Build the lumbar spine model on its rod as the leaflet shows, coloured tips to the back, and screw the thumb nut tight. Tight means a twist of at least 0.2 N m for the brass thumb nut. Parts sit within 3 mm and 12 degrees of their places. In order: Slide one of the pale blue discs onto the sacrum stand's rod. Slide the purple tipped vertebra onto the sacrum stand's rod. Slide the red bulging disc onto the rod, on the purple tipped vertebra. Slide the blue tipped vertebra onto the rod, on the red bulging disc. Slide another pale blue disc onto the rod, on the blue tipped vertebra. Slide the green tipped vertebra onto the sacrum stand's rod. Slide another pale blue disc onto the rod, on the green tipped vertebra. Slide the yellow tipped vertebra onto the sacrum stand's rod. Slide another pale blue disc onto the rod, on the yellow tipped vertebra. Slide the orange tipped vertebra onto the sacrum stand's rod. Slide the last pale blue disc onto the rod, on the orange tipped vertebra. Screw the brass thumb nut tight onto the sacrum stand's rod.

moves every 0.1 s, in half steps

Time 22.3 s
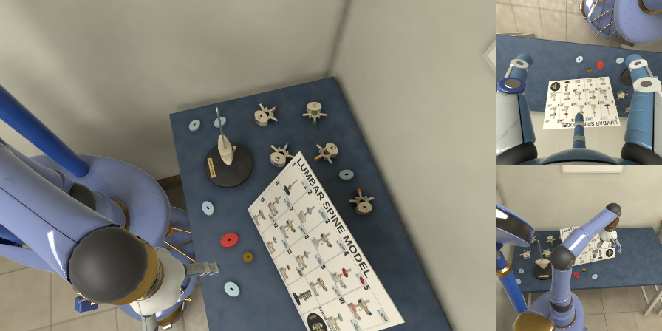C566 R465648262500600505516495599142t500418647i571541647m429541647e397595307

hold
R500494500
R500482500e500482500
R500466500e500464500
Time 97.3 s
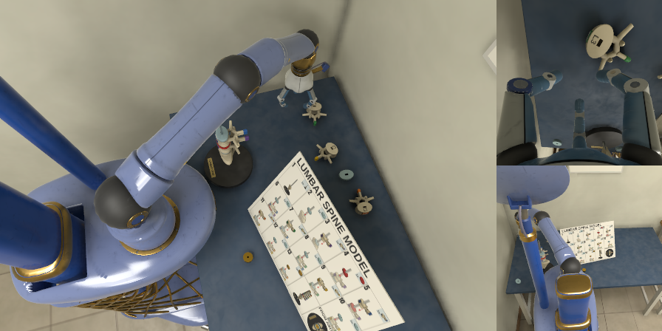C566 R538733420501600495493495400059t500462646i533519646m468519646e495632360

B532490501
B527491500
B521493500
B516495500
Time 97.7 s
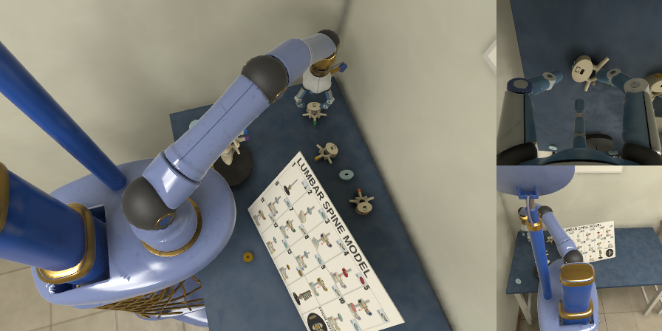C566 R550733419501600495493495400059t500462646i533519646m468519646e507632359

B510497500
hold
hold
hold
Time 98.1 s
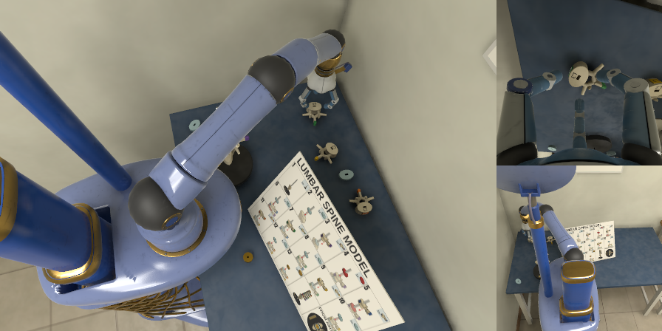C566 R553733419501600495493495400059t500462646i533519646m468519646e510632359

hold
hold
hold
hold
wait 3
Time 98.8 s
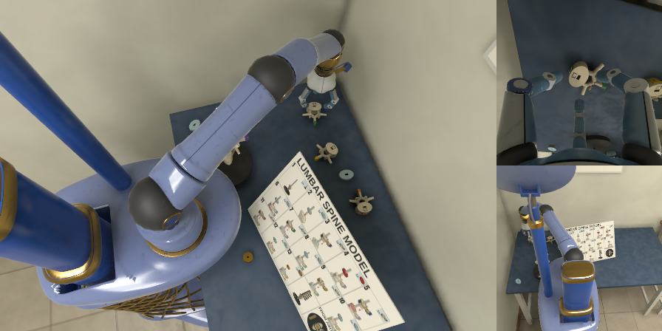C566 R553733419501600495493495400059t500462646i533519646m468519646e510632359

hold
R499512504500498500500
R497526507500496500500
R499532506500496500500
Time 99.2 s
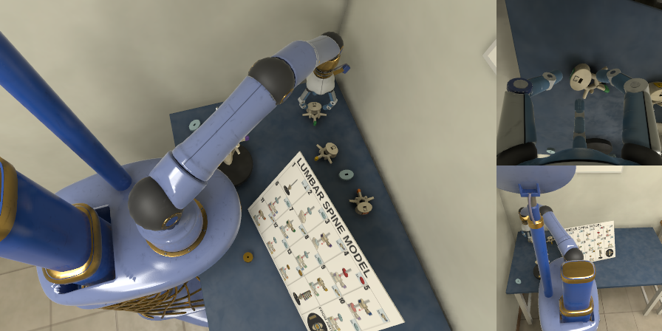C566 R552736420501600495495495400059t500462646i533519646m468519646e510634360

R499532504500496500500
R501530504
R500522502
R500512500
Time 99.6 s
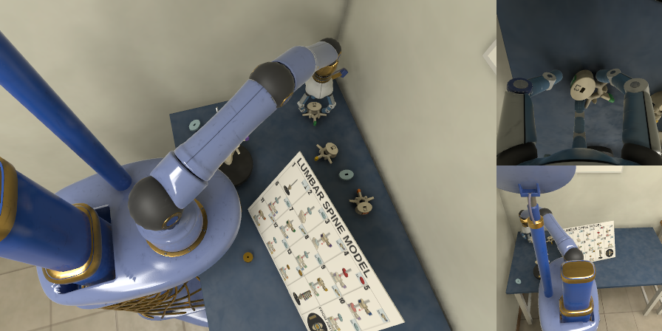C566 R552742421501600495497495400059t500462646i533519646m468519646e510639362

hold
hold
Rt500502500i498499500m501499500
Rt500508500i493496500m506496500
Rt500512500i490494500m509494500
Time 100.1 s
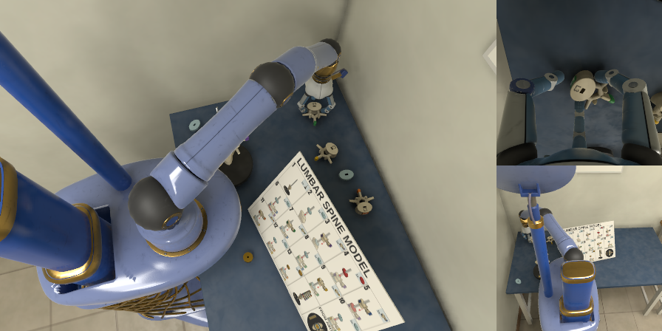C566 R552742421501600495496495400050t500467646i529517646m471517646e510640362

Rt500512500i490494500m509494500
Rt500503500i499500500m500499500
Rt500499499i497499498m502499498
Rt500502498i493497497m507497497
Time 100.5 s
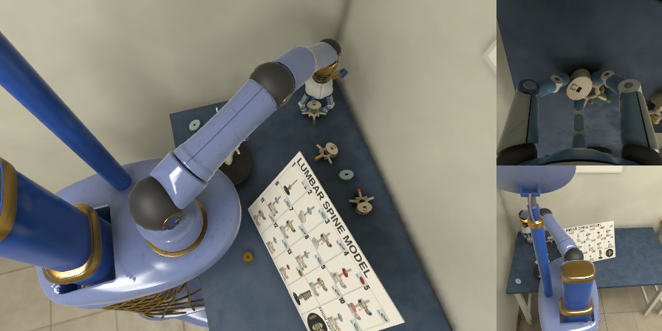C566 R552742421501600495496495400041t500473646i525514646m474514646e510640362

Rt500504497i491495496m509496496
Rt500504498m509496497
Rt500506499i490495497m510495497
hold
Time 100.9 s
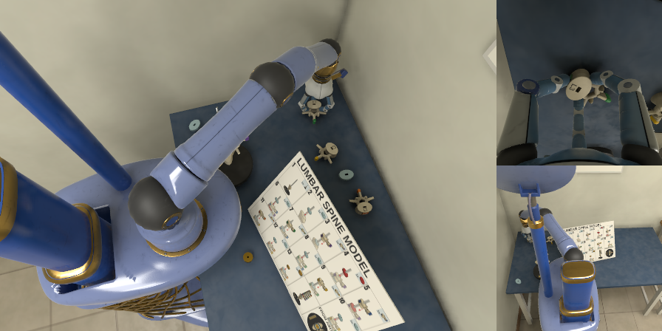C566 R552742421501600495496495400037t500475645i524513646m475513645e510640362

hold
Ri490496496
hold
Rt500505498m510496497
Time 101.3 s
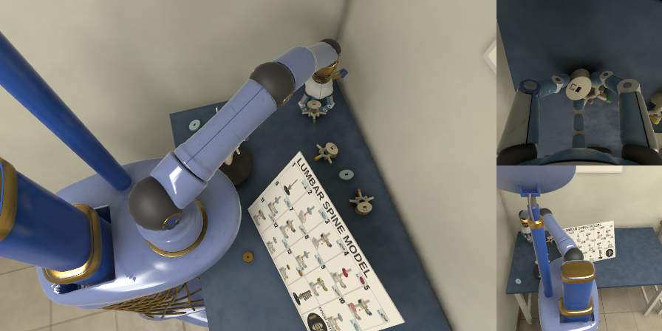C566 R552742421501600495496495400037t500475646i524513646m475513646e510640362

R500496500
R500480500
R498460499500498500500
R485436495500488500500
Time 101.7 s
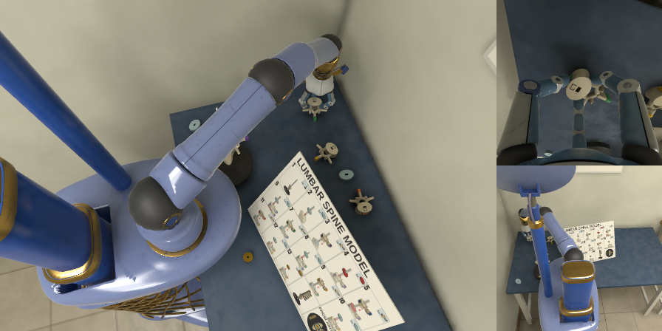C566 R552737421501600495498495400037t500475646i524513646m475513646e510636361

R467416489500476500500
R446406482500462500500
R429404478500448500500e471400457
R418406476499440502500e468406452
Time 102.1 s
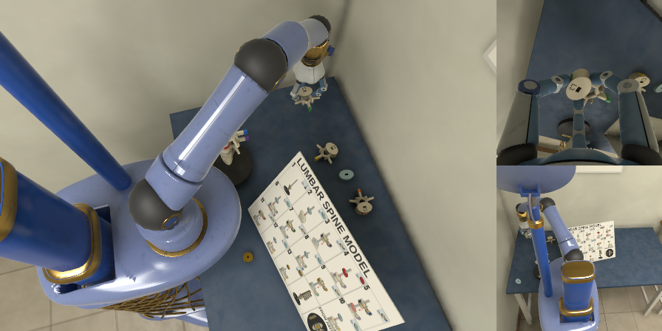C566 R539716417503600497530496405037t500475646i524513646m475513646e505616354

R416408475499440502500e464416453
R413408473499438502500
R413410473499438502500
R412408474499438502500
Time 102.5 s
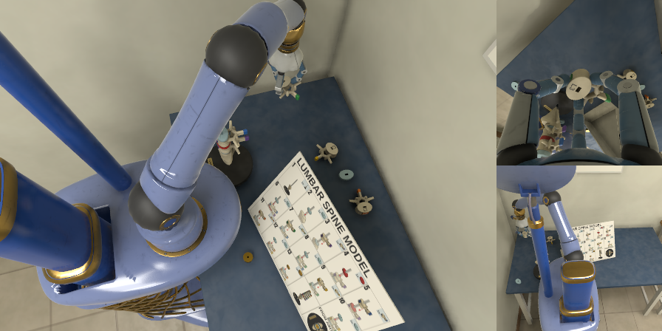C566 R519697410505600498569496428037t500475646i524513646m475513646e495598343

R412406474498438500500
R412406474498438500500i490497497m511495496
R413408473497440503500
R413408473497440503500
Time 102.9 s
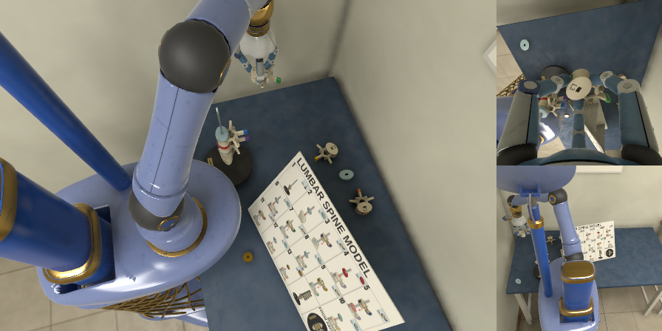C566 R500676404506600500594495466037t500476645i524513646m475513646e482585331

R415408473499440502500
R418408474499442502500
R420412476497444503500
R431426479497450503500
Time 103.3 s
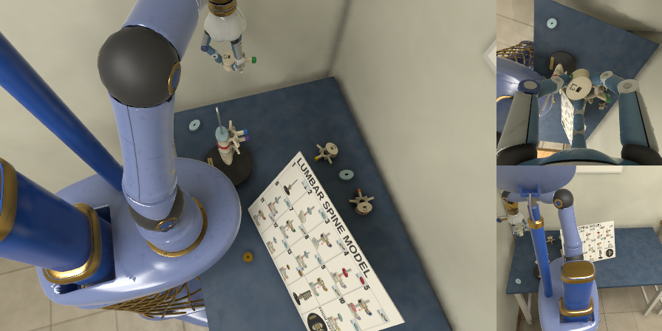C566 R483657398505600502600495508037t500476645i524513646m475513646e467577321

R442444483499460502500
R460470487499472502500
R475492491498484500500
R489500498498492500500
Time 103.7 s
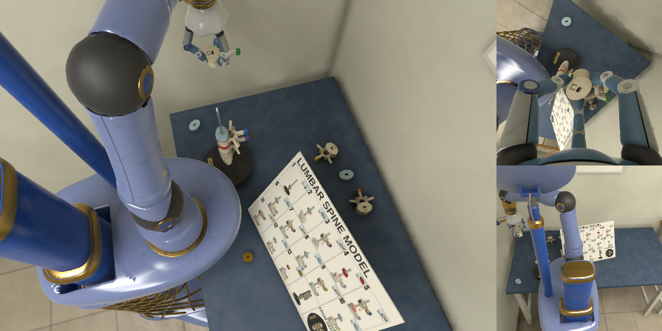C566 R475652395505600502596495526037t500476645i524513646m475513646e459576317

hold
hold
hold
B500499500
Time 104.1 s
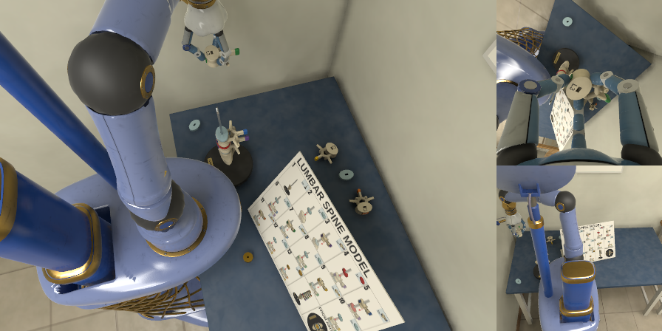C566 R475652395504600502596495527037t500476645i524513646m475513646e459576317

B500492500
B500480500
B500468500
Ri490496496m511496496 B499459500
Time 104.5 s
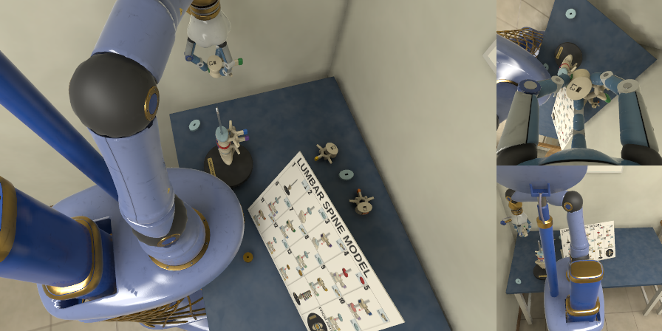C566 R478652385504600502596495527037t500476645i524513646m475513646e462576309

B499454500
B499455500
B499461500
B499472500
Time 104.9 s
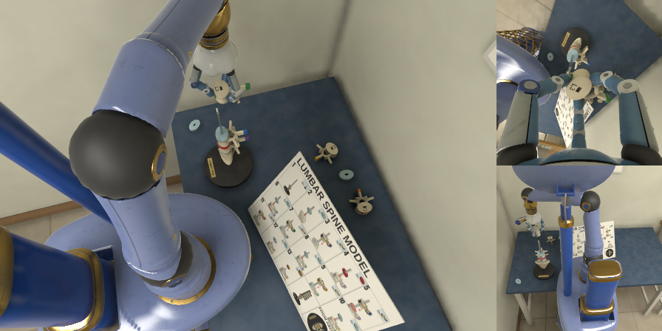C566 R482652367504600502596495527037t500476645i524513646m475513646e466576291

B500485500
R500500502
hold
hold
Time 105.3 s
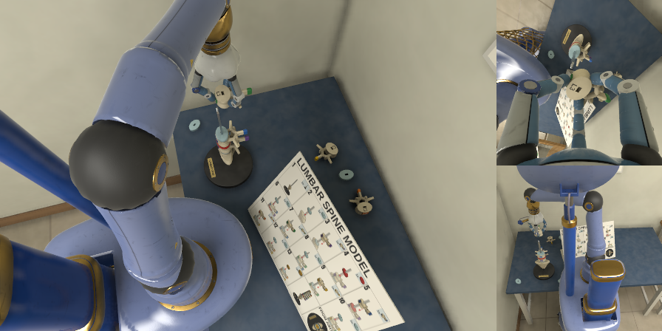C566 R482652365504600502596495527037t500476645i524513646m475513646e466576287

hold
hold
hold
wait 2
R498500500i490496497m512497496
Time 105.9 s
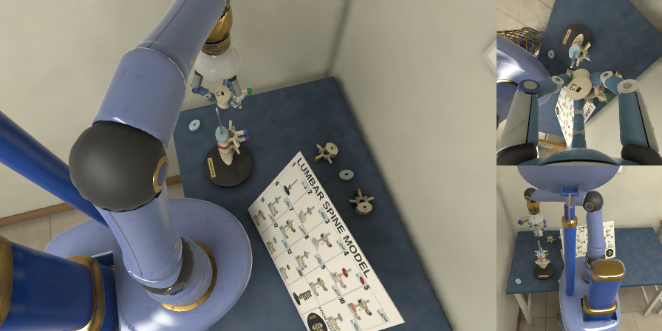C566 R482652365504600502596495527037t500476645i524513646m475513646e466576287

R494504499
R491506498500502500500
R492506500
R492506500
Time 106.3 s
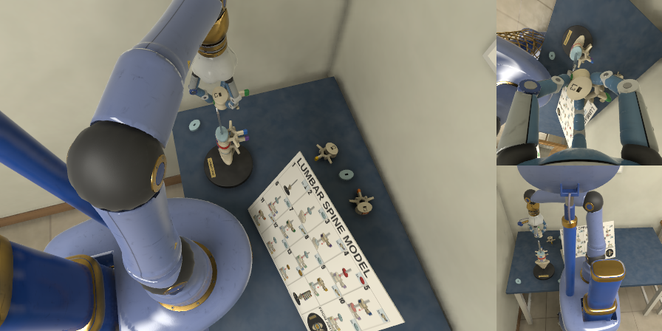C566 R481653365504600502596495526037t500476645i524513646m476514646e466576287

R492506500
R491504498m511495496
R491506498500502500500
R492506500i489496496
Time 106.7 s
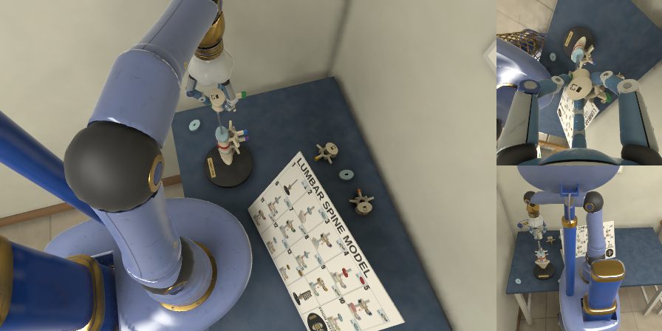C566 R479655365504600502597495525037t500476645i524513646m476514646e465576287

R492508500
R496508499
R498508500
R498510500
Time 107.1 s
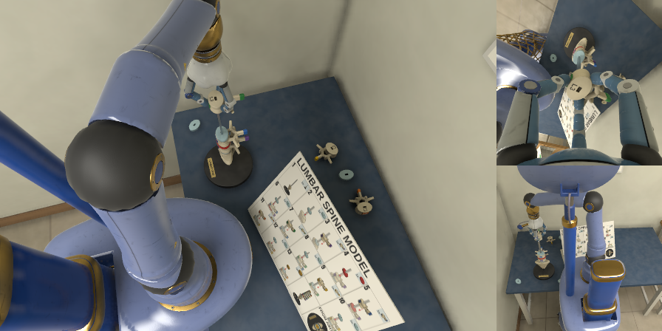C566 R478657365504600502597495525037t500476645i524513646m476513646e466576287

R500510500
R500510500
R500510500
R500510500
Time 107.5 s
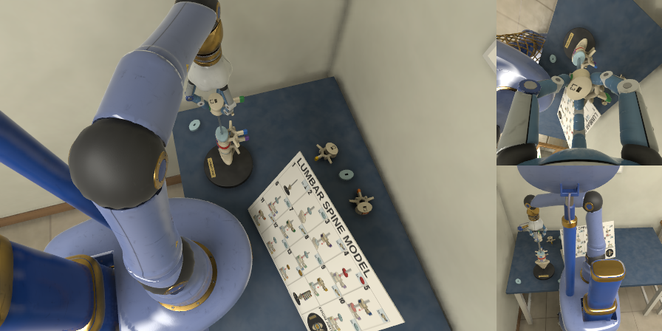C566 R478659365504600502597495525037t500476645i524513646m476513646e466576288

R500510498
R500506498
R500502500
hold
hold
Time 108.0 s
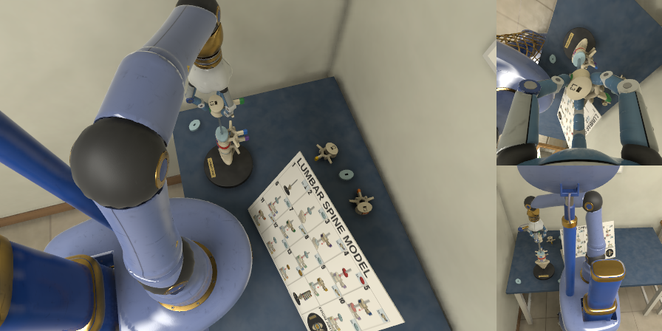C566 R478661365504600502597495525037t500476645i524513646m476513646e467576288

R500508500
R500518500t500503499i491497497m510497497
R500524500t500502499i492498497m509497497
R500526500501502496500m508497497
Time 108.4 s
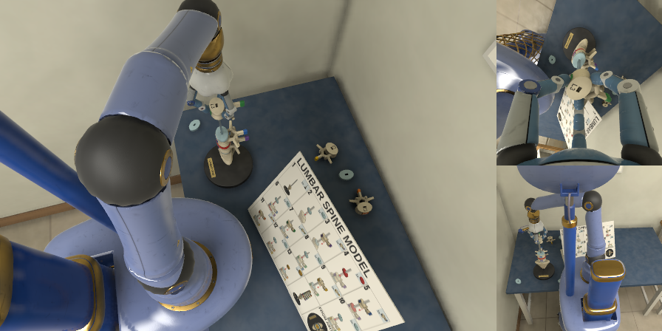C566 R478664365504600502597495525038t500476645i524513646m476514646e468576289

R498526500503500487500
R498530499506500480500t500502499i493499498m508498497
R498532499507500476500
R496532499508500471500t500502500
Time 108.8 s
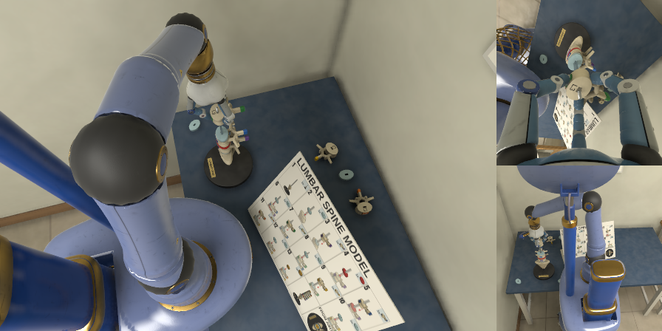C566 R478671365518598505595482524038t500475645i524513646m476513646e466576289

R496532499507500470500m507498498
R495534497507500470500t500502500
R495534497508500471500
R496532499508500473500
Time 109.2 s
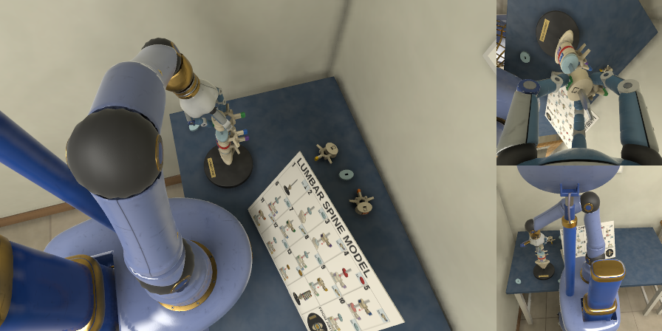C566 R478679365539592510589460523039t500474646i524514646m476514646e465576291

R498530499505500478500
R498528499503500487500i494498498
R500528500503500493500
R500526500
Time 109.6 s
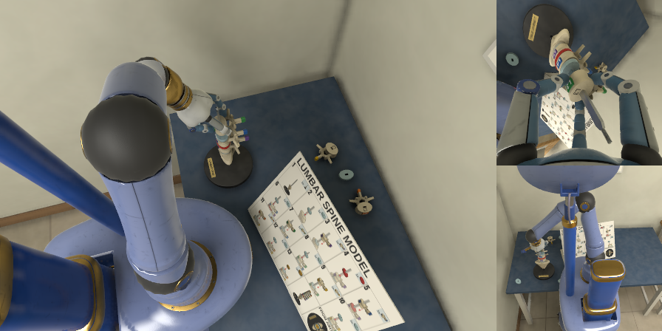C566 R478685365549586512584450521040t500474646i524515646m476515646e467578297

R500524500501500498500i494497498m506495497
R502522500t500502499i495497498m504496498
R502514500t500501500i498499500m502499500
Rt500499500i501500500m500501500
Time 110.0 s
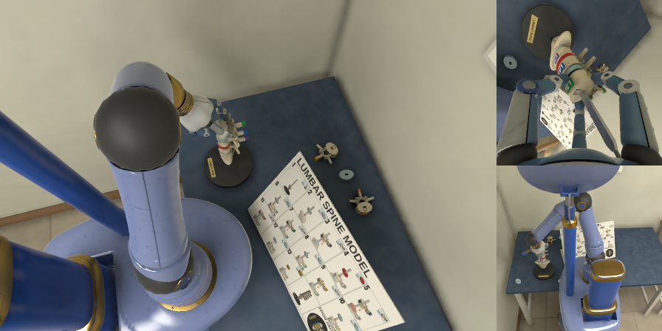C566 R478689365549586513583449521040t500473646i524515646m475515646e469579300

Rt500499500i501501500m499501500
Rt500498500i502501500m499501500
Rt500498500i502501500m498501500
Rt500493500i506503500m495503500
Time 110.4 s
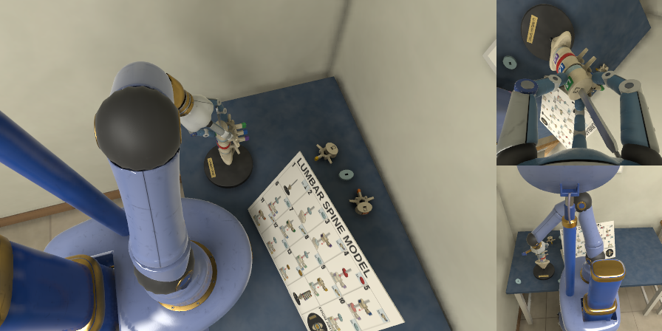C566 R478690365549586513583449521045t500471646i526516646m474516646e469579300

Rt500489500i507504500m492504500
Rt500492500m494502500
hold
Rm499500500
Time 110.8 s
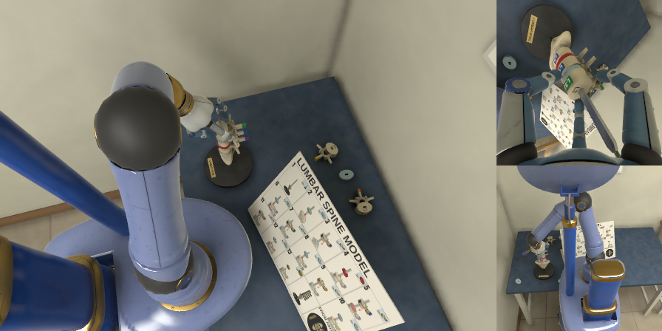C566 R478689365550586513583449521061t500461646i533520647m467519647e469579300

Ri501500500
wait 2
R500482498
R498466499500498500500
R484464493496494501500
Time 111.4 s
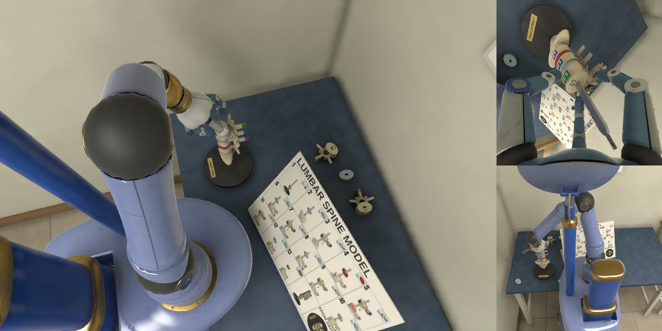C566 R477685365549586513583449522062t500461646i534519647m467519647e467578297

R469470489494490499500
R441488487487478499500
R419510488481466498500t500502501i498499500m502499500
R417532503473450500500t500501500i497498499m503498499
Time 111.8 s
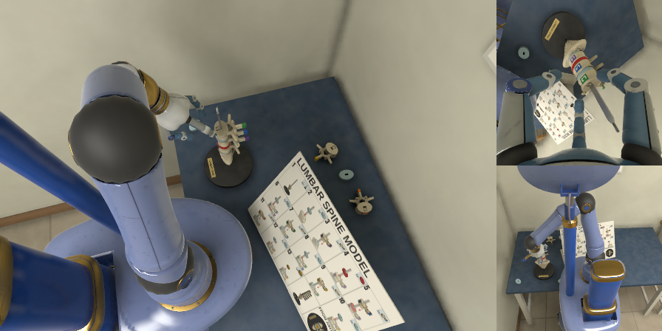C566 R463684362548587514575452544060t500462647i533519647m467519647e464577296

R423546520466436502500t500505499i492496498m508496498e541532587
R439554539465428506500t500501500i499499500m501499500
R457558553465426510500t500504500i496498500m504498500
R473560560468426512500t500499501i503501501m497501501
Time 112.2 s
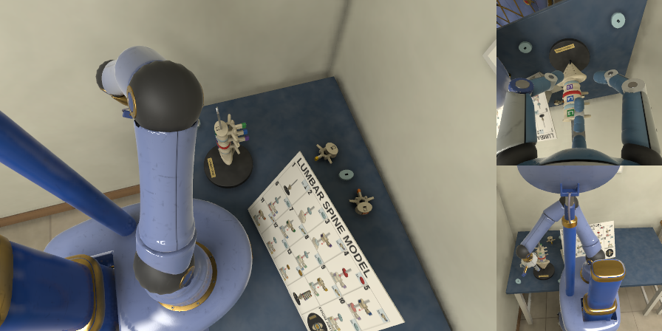C566 R451696371536592512540473588051t500466646i529517646m472516646e473586316

R485562565470424513500i502501501
R493564567473422515500m497502501e556574571
R497564566477422516500e558580562
R501564566480422519500
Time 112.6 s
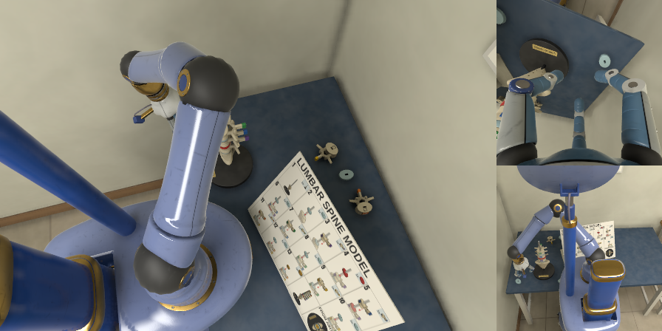C566 R450710385519598508485495599056t500464647i531518647m469518647e484603333

R503566565482422519500
R505568567486422520500
R507570564490424519500
R509570553495436515500e530588530
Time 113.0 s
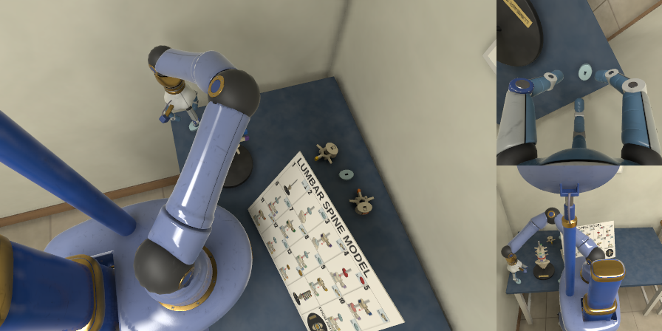C566 R450725399502600502434499575056t500464647i531518647m469518647e492623344

R506566542499452513500
R504552526500472508500
R501536512501488504500
R501518504502496501500
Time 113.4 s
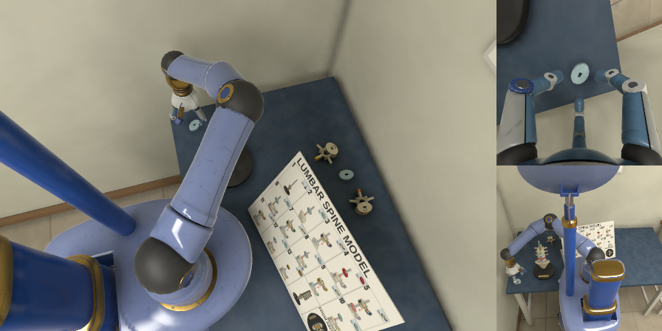C566 R451736404496600501421496561056t500464647i531518647m469518647e494636348

hold
R502500500
hold
hold
hold
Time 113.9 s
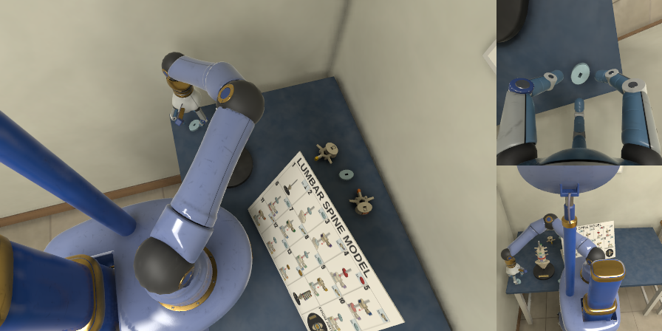C566 R451736404496600502421496561056t500464647i531518647m469518647e495636348

R500512498500496500500
R497526497500494500500
R495532497500494500500
R496532499500494500500
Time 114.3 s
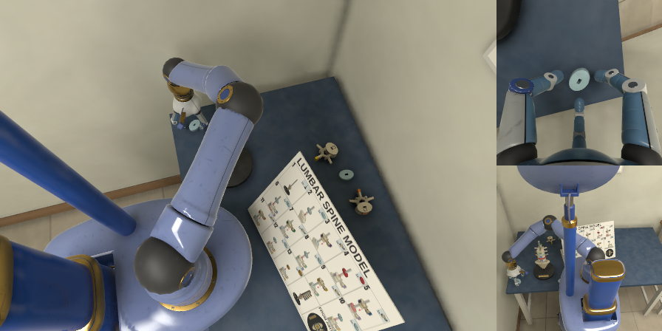C566 R450741404496600501418496558056t500464647i531518647m469518647e494639349

R498526499
R500522498
hold
hold
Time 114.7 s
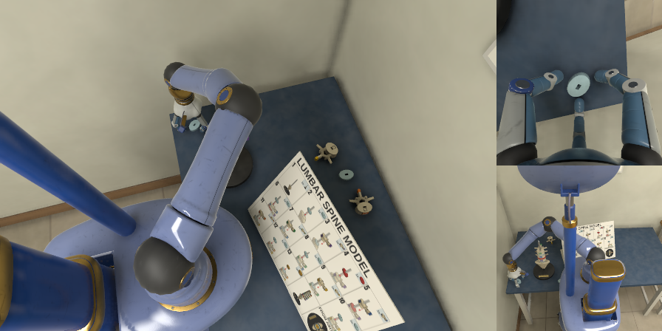C566 R450745404496600502418496557056t500464647i531518646m469518646e493641350

Rt500506500i495497500m505497500
Rt500512500i490495500m510494500
Rt500513500i489494500
Rt500506500i490494500m511494500
